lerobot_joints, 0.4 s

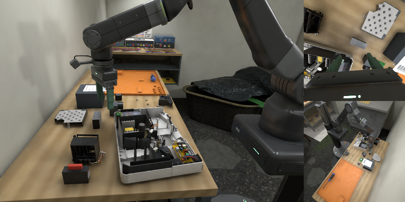R joints 2 54 59 0 67 -35, 688 -88 99, 0 0 -100, 55 -84 0, 79. Torso joints 490. Camera 566 523 379, -7 -91 -41, -100 6 5
{"j1.pos": 2.0, "j2.pos": 54.0, "j3.pos": 59.4, "j4.pos": 0.0, "j5.pos": 66.7, "j6.pos": -35.2, "grip.pos": 71, "t1.pos": 489.6}

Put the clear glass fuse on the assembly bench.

{"j1.pos": 2.2, "j2.pos": 51.2, "j3.pos": 64.3, "j4.pos": 0.0, "j5.pos": 64.6, "j6.pos": -51.9, "grip.pos": 71, "t1.pos": 489.6}
